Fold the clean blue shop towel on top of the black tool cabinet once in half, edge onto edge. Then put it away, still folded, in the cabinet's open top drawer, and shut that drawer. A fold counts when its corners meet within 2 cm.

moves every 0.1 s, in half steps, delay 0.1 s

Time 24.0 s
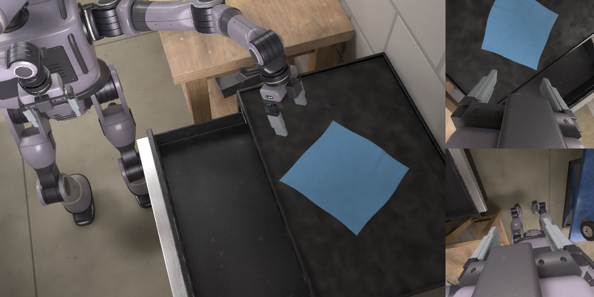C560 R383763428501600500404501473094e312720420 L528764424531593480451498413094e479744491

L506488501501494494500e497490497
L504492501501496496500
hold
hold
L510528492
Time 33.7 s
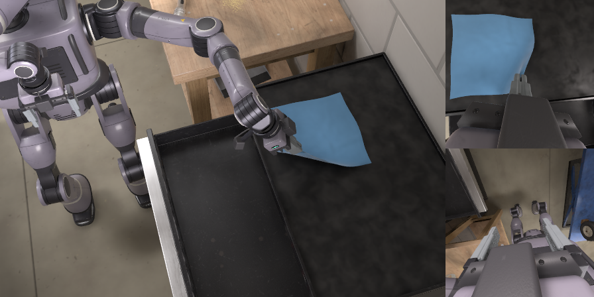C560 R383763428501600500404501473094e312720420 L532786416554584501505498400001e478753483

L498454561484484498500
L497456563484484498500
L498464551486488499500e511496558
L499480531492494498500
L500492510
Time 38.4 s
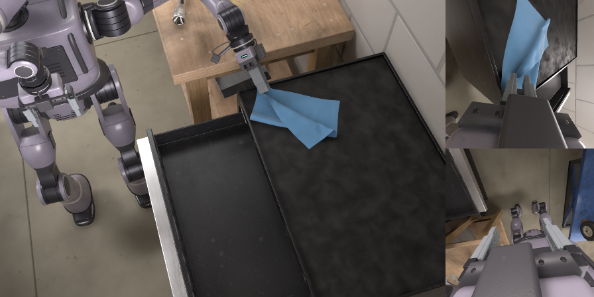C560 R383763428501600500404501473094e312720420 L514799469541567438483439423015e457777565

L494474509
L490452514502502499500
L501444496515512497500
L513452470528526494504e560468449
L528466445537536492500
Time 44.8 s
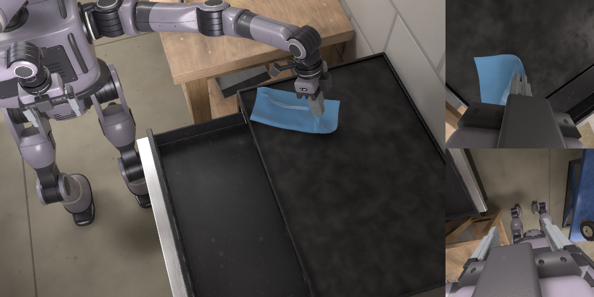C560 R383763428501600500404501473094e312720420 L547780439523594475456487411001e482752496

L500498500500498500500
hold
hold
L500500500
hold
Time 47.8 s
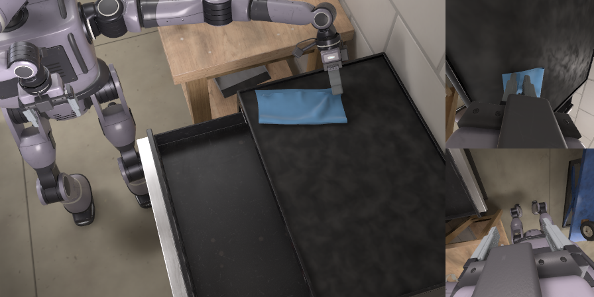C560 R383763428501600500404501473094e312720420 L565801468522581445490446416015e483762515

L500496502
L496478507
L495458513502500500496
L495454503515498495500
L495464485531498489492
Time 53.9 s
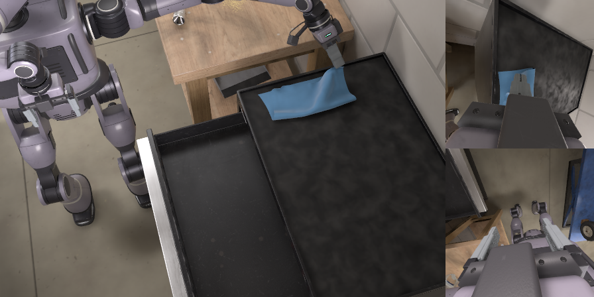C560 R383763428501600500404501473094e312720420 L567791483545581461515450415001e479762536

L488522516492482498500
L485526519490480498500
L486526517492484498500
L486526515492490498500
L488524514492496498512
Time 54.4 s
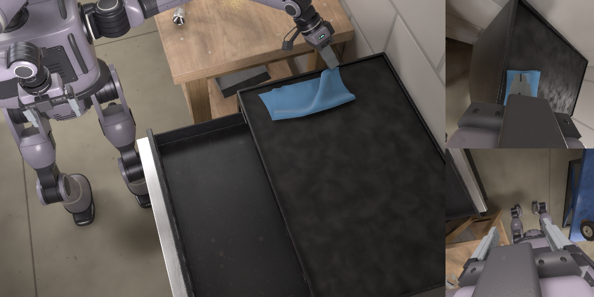C560 R383763428501600500404501473094e312720420 L564796487551577463526445421001e475764544

L494516509
hold
hold
hold
hold
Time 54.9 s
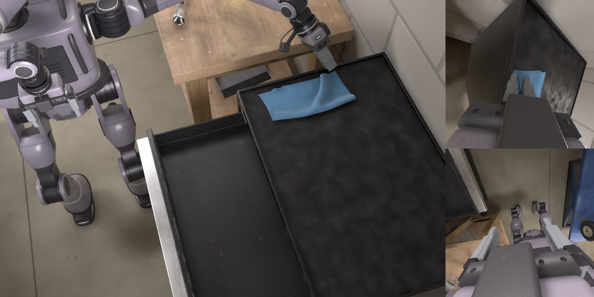C560 R383763428501600500404501473094e312720420 L563799489552576461526443422013e473765548

L498496500
L492476506
L481456510502500500500
L461452501509502504500
L442462484516504510503
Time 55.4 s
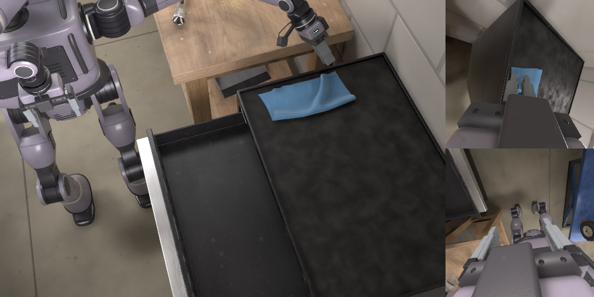C560 R383763428501600500404501473094e312720420 L559792489551577463526445421013e472764550

L429480469525504514500
L423492461531504518504
L420498456531504518500
L420500456531506518500
L420500458533506518500
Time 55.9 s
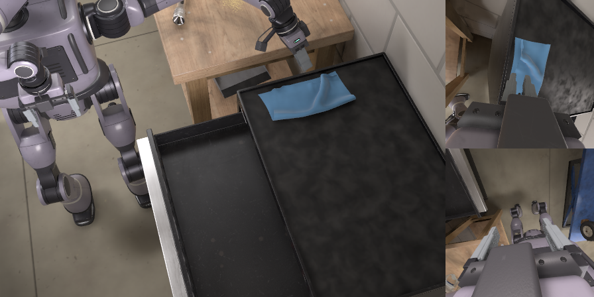C560 R383763428501600500404501473094e312720420 L539788480539590482529470409017e475760544

L420498458532506520503
L418498458532504520500
L422498459531504518500
L445498470522504511500
L473498485511502507500
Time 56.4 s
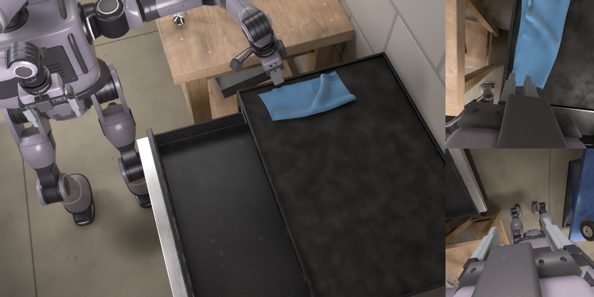C560 R383763428501600500404501473094e312720420 L521788471525597504528497404020e480760532

hold
hold
hold
L507530514500500500494
L512558528500500500493
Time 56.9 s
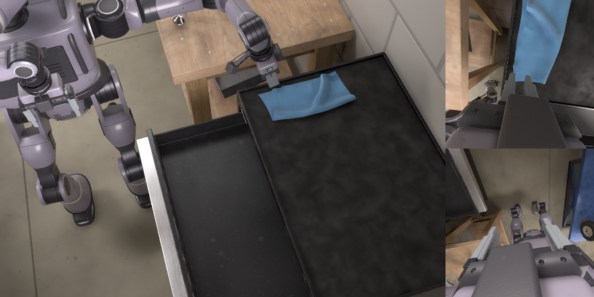C560 R383763428501600500404501473094e312720420 L520789471524597507527500404020e481760530

L511564529
L506550516
L501538504
L500530502e501506506
L500516502
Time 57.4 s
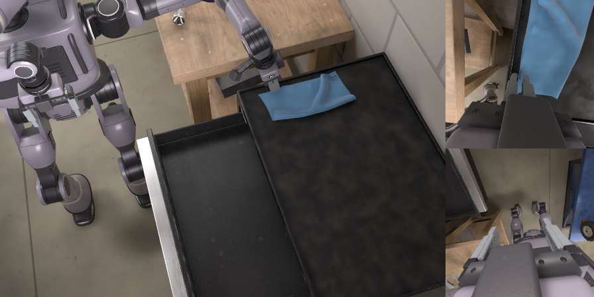C560 R383763428501600500404501473094e312720420 L521802475524597507527500404013e479760536

hold
L500500500
L500500498500500502487
hold
L500500500
hold
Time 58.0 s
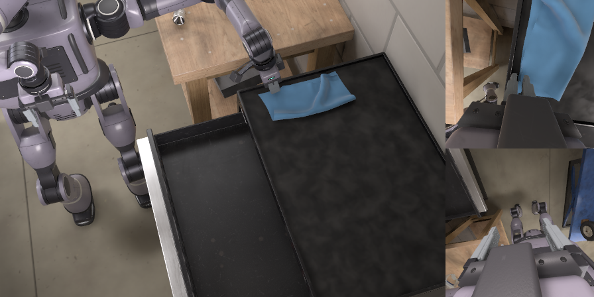C560 R383763428501600500404501473094e312720420 L521803475523597507527500404011e479760536

L500496500
L499480496495500497500
L498460491489500495500
L493452488484500496500
L487454487481500495500
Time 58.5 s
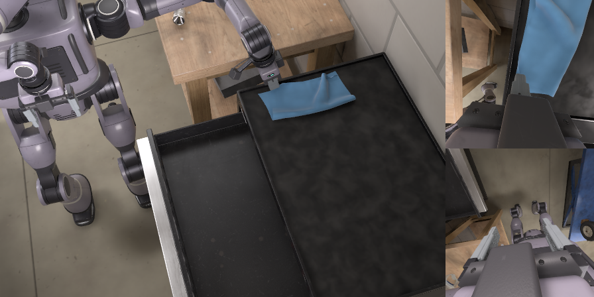C560 R383763428501600500404501473094e312720420 L521799474525597503527496404000e479760537

L479470487475500492500
L470484487469500491500
L465506490467500492500e471508559
L471518493469500493500
L481518495481500495500
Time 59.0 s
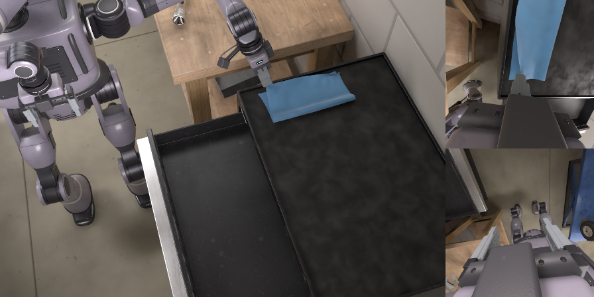C560 R383763428501600500404501473094e312720420 L515792470531593481526472408000e474761547

L490510498490500498500
hold
hold
hold
hold
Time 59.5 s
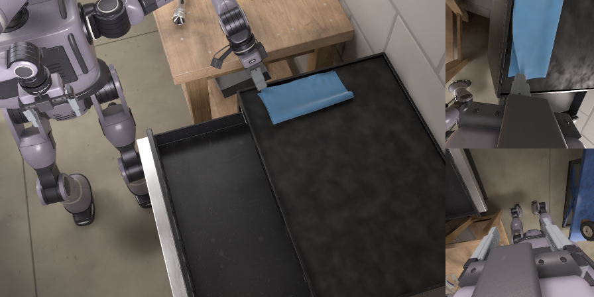C560 R383763428501600500404501473094e312720420 L512795470533590472525462411000e471762552

hold
hold
hold
hold
hold
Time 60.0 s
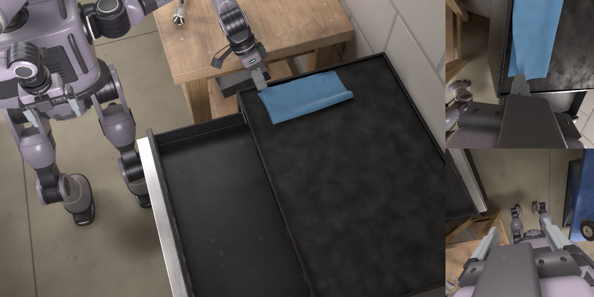C560 R383763428501600500404501473094e312720420 L512795470533590472525462411000e471762552

hold
hold
hold
hold
hold
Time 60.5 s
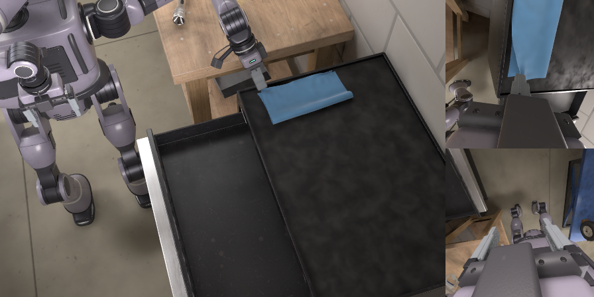C560 R383763428501600500404501473094e312720420 L512795470533590472525463411000e471762552

hold
hold
hold
hold
hold
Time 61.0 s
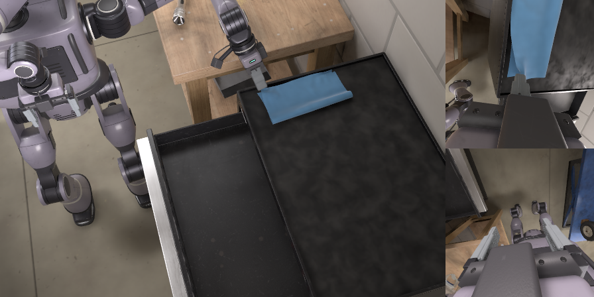C560 R383763428501600500404501473094e312720420 L512795470533590472525463411000e471762552

hold
hold
hold
hold
hold
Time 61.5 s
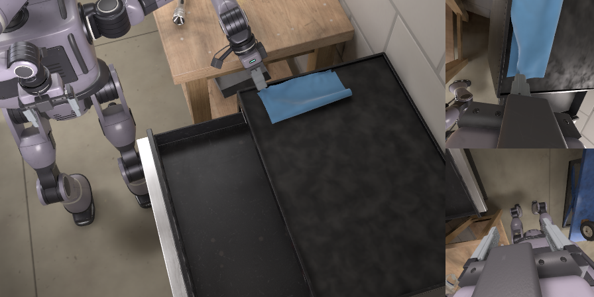C560 R383763428501600500404501473094e312720420 L512795470533590472525463411000e471762552

hold
hold
hold
hold
hold
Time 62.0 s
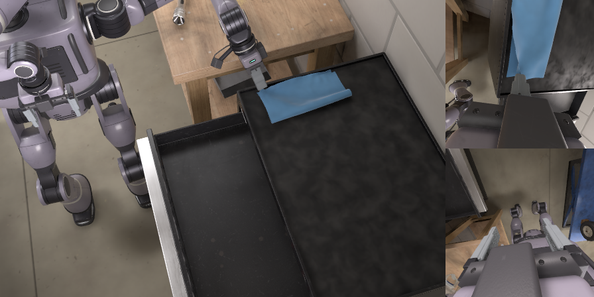C560 R383763428501600500404501473094e312720420 L512795470533590472525463411000e471762552

L495510505494500499500
L487522509488500497500
L485528513486500497500
L485524511486500497513
L492516506
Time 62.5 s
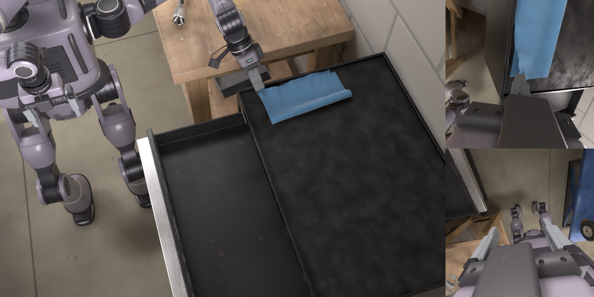C560 R383763428501600500404501473094e312720420 L510799471535587466525457413000e467762557

L497506503496500499500
hold
hold
hold
hold
hold
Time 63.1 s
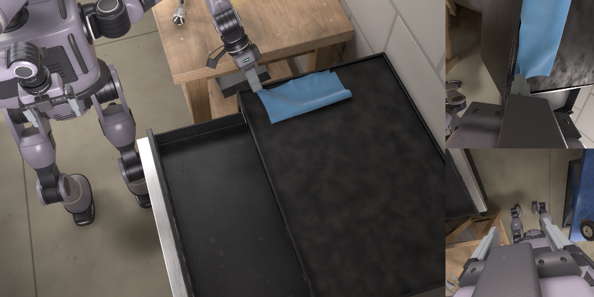C560 R383763428501600500404501473094e312720420 L509801472536586463524453415000e464763560

hold
hold
L500496500
L495476505
L495456511502500500500
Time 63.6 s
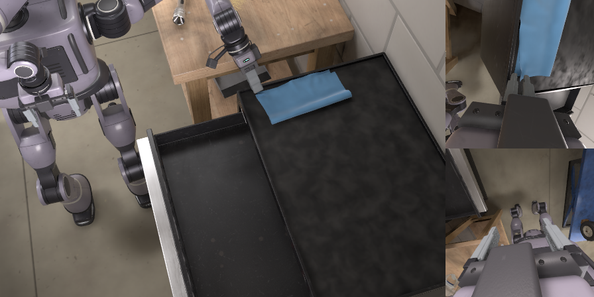C560 R383763428501600500404501473094e312720420 L509800472536586463524453415013e464763560

L521456513508500500503
L555470511514500501497e529496466
L581486507520498503500e539496450
L593496506522498501495e541490440
L597502507525498500500e543492434
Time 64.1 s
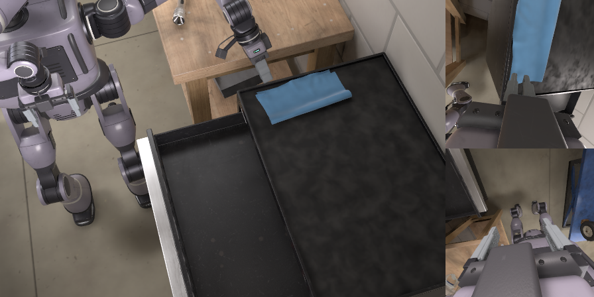C560 R383763428501600500404501473094e312720420 L521792475535590472525463411015e471761551

L597502507525498500500
L599500505523498499500
L599502505523496499500
L599502505525496500500
L596502504523498499494
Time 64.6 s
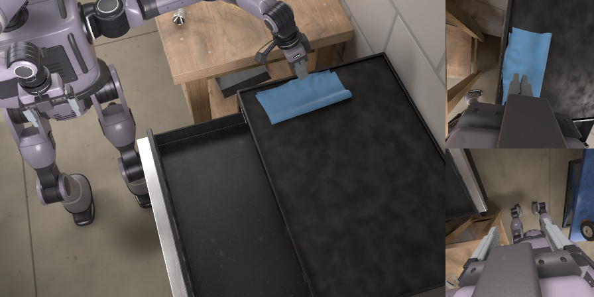C560 R383763428501600500404501473094e312720420 L543792477534594490527480406006e479760535

L577502504518498500500
L557500503515498499500
L547500503513498497500
L547500503511500497500
L541500502509500498500
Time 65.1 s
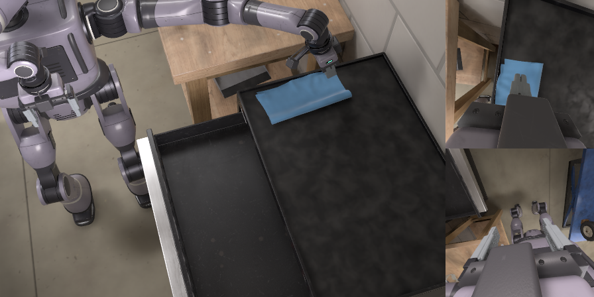C560 R383763428501600500404501473094e312720420 L563792478532594506529496404000e483758505

L526498502
L512498503505500497500e486466439
L507498504
hold
hold
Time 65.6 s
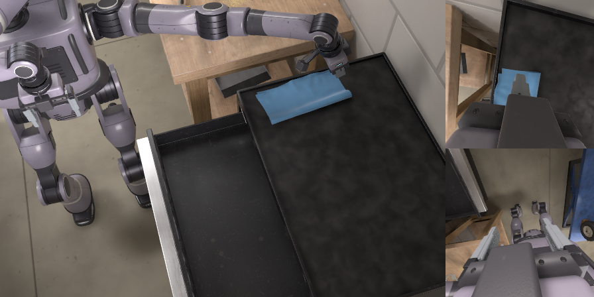C560 R383763428501600500404501473094e312720420 L567793478533594510529500404000e481752493

hold
hold
hold
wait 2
L494518501499506504500
L485534503499510506500
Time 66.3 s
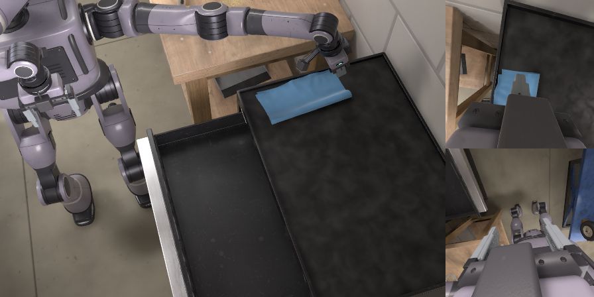C560 R383763428501600500404501473094e312720420 L567792478533594509528500404000e481752493

L482542506499512506500
L483540504499512506500
L487536501499510506500
L494530501
L498522500500504500500
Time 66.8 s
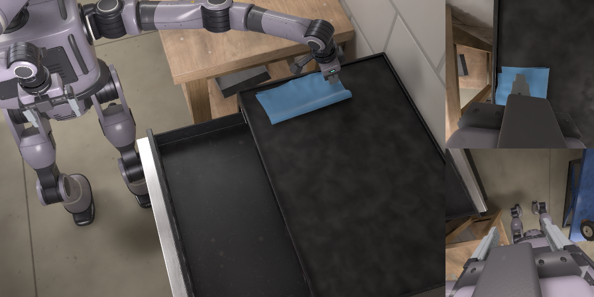C560 R383763428501600500404501473094e312720420 L564802479529595506519500402000e484760507

L502512490499506496500
L509502481499510494500
L511502478501512494500
L512502476502514492500
L511502478500514492500
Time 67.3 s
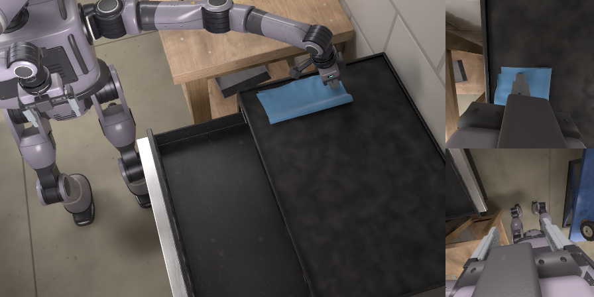C560 R383763428501600500404501473094e312720420 L565804475533594504512500401000e484761507

L509498481500512492500
L503480486
L496462499500502500510
L488458514499498504508
L487468530501496506517
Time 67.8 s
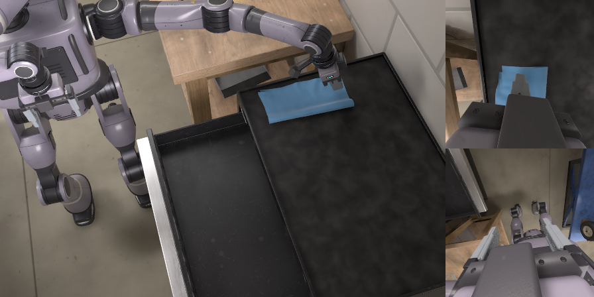C560 R383763428501600500404501473094e312720420 L565799472537593501505500400000e484760507

L488480540500494510500
L490490543499492512508
L493496531500494508500
L496498516
hold
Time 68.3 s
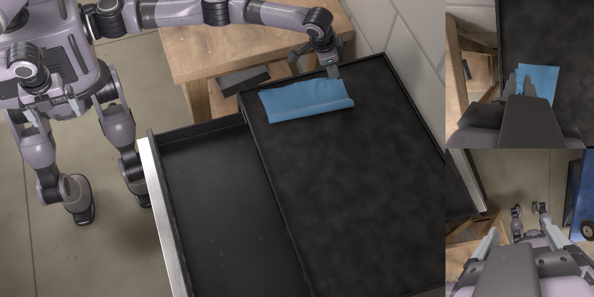C560 R383763428501600500404501473094e312720420 L563795481530595503510500400018e484759511

hold
hold
L504514507500494500500
L509526514500488498500
L508530516500488498500
L506526510
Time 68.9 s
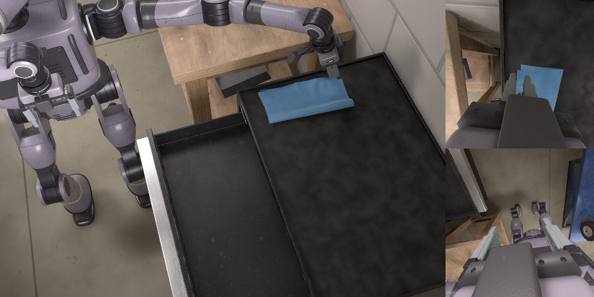C560 R383763428501600500404501473094e312720420 L564798483530595504514500401018e484760512

L501522502
L500520500
L500512500
hold
hold
